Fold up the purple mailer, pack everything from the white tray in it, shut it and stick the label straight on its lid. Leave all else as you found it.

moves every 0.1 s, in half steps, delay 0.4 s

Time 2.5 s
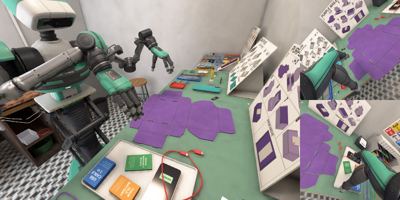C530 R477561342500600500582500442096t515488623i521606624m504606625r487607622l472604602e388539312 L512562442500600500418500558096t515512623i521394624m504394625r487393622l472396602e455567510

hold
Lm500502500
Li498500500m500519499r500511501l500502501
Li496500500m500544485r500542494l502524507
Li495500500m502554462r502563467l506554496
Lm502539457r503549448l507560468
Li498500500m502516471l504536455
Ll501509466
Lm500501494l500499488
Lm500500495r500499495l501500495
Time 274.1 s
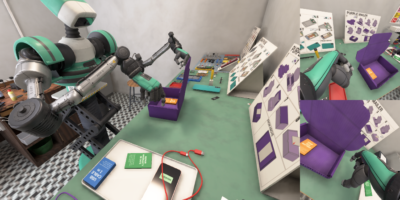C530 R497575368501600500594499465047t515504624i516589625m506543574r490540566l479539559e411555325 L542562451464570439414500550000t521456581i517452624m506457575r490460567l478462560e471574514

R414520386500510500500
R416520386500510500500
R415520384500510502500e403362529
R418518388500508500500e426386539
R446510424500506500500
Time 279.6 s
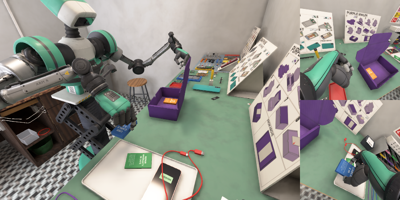C530 R476575342500600500589500455030t515516624i515575625m506545563r490542556l478541551e375540314 L542562451465571439414500550000t521456581i517452624m506457575r490460567l478462560e471574514

R594504613500490500500
R591506617500490498500e614504580
R589516619500492498500e600498582
R580536610500494498500
R557578574
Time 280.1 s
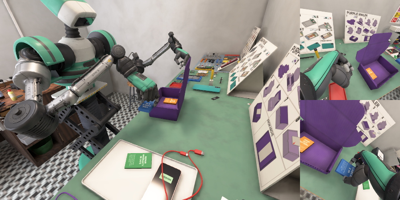C530 R497573372499600500592501461030t515516624i515575625m506545563r490542556l478541551e412556326 L542562451465571439414500550000t521456581i517452624m506457575r490460567l478462560e471574514

R530612532
R510606503
R500570498t501514498i502486498r500501500
R498534498t500505500i500495500
Rt500499500i500501500r500499500
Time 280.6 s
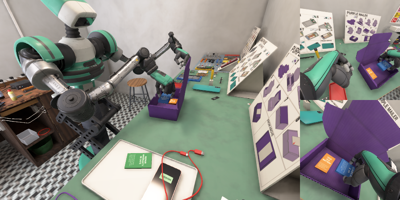C530 R515583396499600499594501466030t515516624i515575625m506545563r490542556l478541551e435558346 L542562451464571439414500550000t521456581i517452624m506457575r490460567l478462560e471574514

Rt500499500r500499500
Rt500498500i500501500
Rt500498500i500502500
Rt500495500i500507500m500499502r500500501l500499501
Rt500495500i500507500m500499505r500499502l501498503
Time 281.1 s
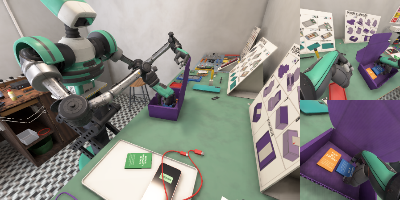C530 R516596396500600500594500466032t515514625i515576626m506545563r490542556l478541551e431565347 L542562451465571439414500550000t521456581i517452624m506457575r490460567l478462560e471574514

Rt500498500m500500506r500499506l501498505
Rm500500506
Rm500499505
Rm500499504r500500502l500500502
Rr500500502
Rm500500502r500500502l500500502
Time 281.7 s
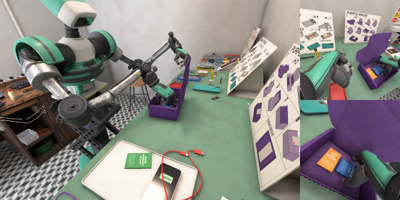C530 R516596396500600500594500466041t515509625i515584626m506545569r490540561l479539555e431565347 L542562451464571439414500550000t521456581i517452624m506457575r490460567l478462560e471574514

Rm500500501r500500502
Rr500500502l500500502
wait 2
R498466502e509482495
R494430503500498500500
R481396491498490500500
R465394475496480501500
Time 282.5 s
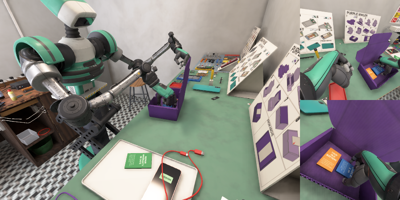C530 R516596396500600500594500466040t515509625i515584626m506544574r490540566l478539560e431565347 L542562451464571439414500550000t521456581i517452624m506457575r490460567l478462560e471574514

R453422443492462501500
R447460416490446501500
R445486398490436501500
R447490396490434501500e392474415
R455496401488434496500
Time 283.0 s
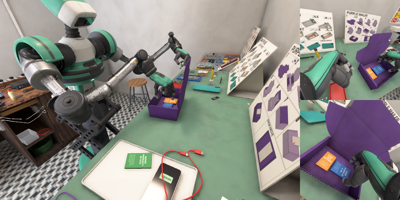C530 R513579395500600499596499472040t515509625i515584626m506544574r490540566l478539560e432558343 L542562451464570439414500550000t521456581i517452624m506457575r490460567l478462560e471574514

R460502406489434494500
R466514409489434490500
R470520409489434489500
R471526411490436487500
R473524414490436487500
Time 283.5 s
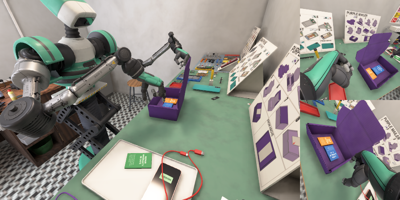C530 R500573371504599490597498523040t515509625i515584626m506544574r490540566l478539560e410553323 L542562451464571439414500550000t521456581i517452624m506457575r490460567l478462560e471574514

R473524414490436487500
R475522412488436484500
R476524410488436484500
R476526410488434486500
R473526412489434489500
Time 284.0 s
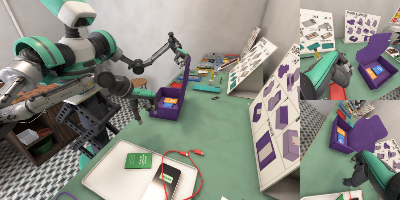C530 R493578349521597487570495572040t515509625i515584626m506544574r490540566l478539560e389548316 L542562451464571439414500550000t521456581i517452624m506457575r490460567l478462560e471574514

R476524420489438489500
R485516448493460493500
hold
R498500498498496500500
hold
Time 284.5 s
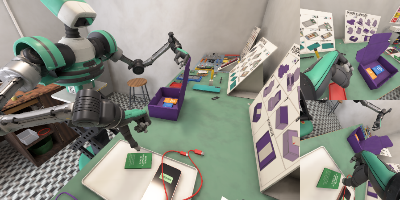C530 R488584327538592495520497598040t515509625i515584626m506544574r490540566l478539560e386548316 L542562451465571439414500550000t521456581i517452624m506457575r490460567l478462560e471574514

hold
hold
Rt500499500i501501500
Rt499495500i500506500
Rt500487500i500514500
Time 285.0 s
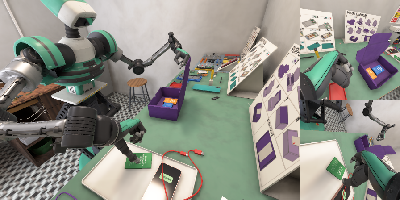C530 R486586321543591500502499600040t515509625i515584626m506544574r490540566l478539560e389549316 L542562451465571439414500550000t521456581i517452624m506457575r490460567l478462560e471574514

Rt500482499i500518498
Rt500484498i500514498
hold
Rt500497499
hold
hold
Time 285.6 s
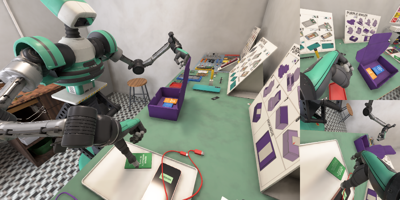C530 R486586321542591499502499600065t515493624i515601625m506544574r490540566l478539560e389549316 L542562451465571439414500550000t521456581i517452624m506457575r490460567l478462560e471574514

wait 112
R500504500t500508502i500497501
R500510500t500513501i500492501
R498514500t500515500i500488501
R498514500t500511496i500491500
R498514500t500508494i500495498
R498514500t500504494i500493490
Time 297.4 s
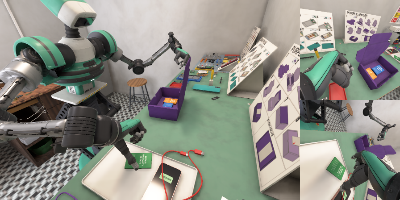C530 R486586321542591499502499600066t515492624i515602625m506544574r490540566l478539560e389549316 L542562451465571439414500550000t521456581i517452624m506457575r490460567l478462560e471574514

R498514500t500502495i500496493
R498514500t500501497i500498494
R498518500t500505498i500498502m500500499r500500499l501500499
R498522500t500500499i500499498m500500501r500499500l501500500e500500500
R500528500t499499500m500500501r500500501e500502500
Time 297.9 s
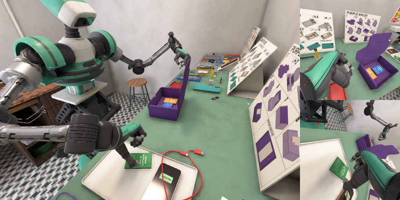C530 R486590321542591500502499600041t515509618i515585620m506544574r490540566l478539560e389550317 L542562451465571439414500550000t521456581i517452624m506457575r490460567l478462560e471574514

R500530500498500500500t500498500r500500501
R498528502t500499500
R498520502
R500510500m500500499
hold
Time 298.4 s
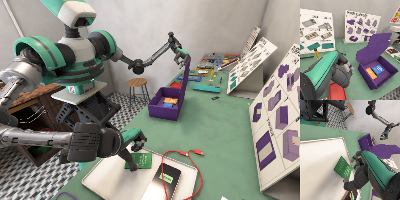C530 R485596320542591499502499600039t515510616i515584616m506544575r490540566l479539560e388551317 L542562451465571439414500550000t521456581i517452624m506457575r490460567l478462560e471574514

hold
hold
R502508500t500501500i500498500
R504512501t501505500i501495500m500500498r500500498l500500498
R504514501t501506500i501494500m500500497r500500497l500500497
R504516499i501495500m500500497r500500497
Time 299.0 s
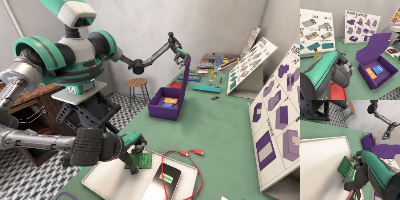C530 R485599320543590499502500600039t515510615i515584616m506544574r490540566l479539560e388552317 L542562451465571439414500550000t521456581i517452624m506457575r490460567l478462560e471574514

R502516498t501504500m500500497r500500497l501500497
Ri501497500m500500497r500500497
hold
Rt502503499i501497499m500500497r500500497l500501498
hold
Rm500500497r500501498l500501498
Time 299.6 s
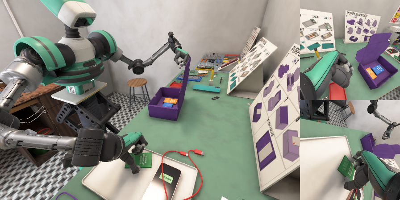C530 R486599321543590499502500600034t514513614i515581615m506544570r490540562l479539556e389553317 L542562451465571439414500550000t521456581i517452624m506457575r490460567l478462560e471574514

R500514498
Rt502502499i501497499m500501498r500501499l500501499
hold
hold
Rt502503499i501496499r499501499
hold
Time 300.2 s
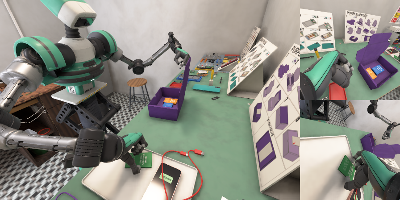C530 R486599321543590499502500600033t513514613i515580613m506544565r490541559l479540553e389553317 L542562451465571439414500550000t521456581i517452624m506457575r490460567l478462560e471574514

hold
Rm500500502r500500501l500500501
Rm500499503r500500502l500499502
Rm500499503r500500502
Ri501496499m500499503r500500502l501499502
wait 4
